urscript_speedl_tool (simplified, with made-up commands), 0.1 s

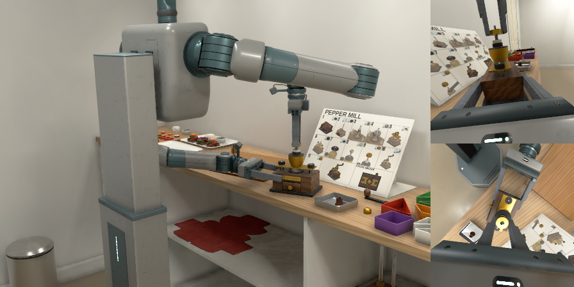R 286 419 1837, 0 100 0, 26 0 96, 35. L 244 549 1862, 87 9 -48, -48 0 -88, 100. Base. Camera 607, -1 22 98, 100 3 0

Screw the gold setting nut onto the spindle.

right: speedl(in_tool([0.000, 0.000, 0.000, 0.00, 0.00, 0.00]), a=5)
right: rq_move(219)
left: speedl(in_tool([0.000, 0.000, 0.000, 0.00, 0.00, 0.00]), a=5)
left: rq_move(76)
set_base([0.000, 0.000, 0.00])
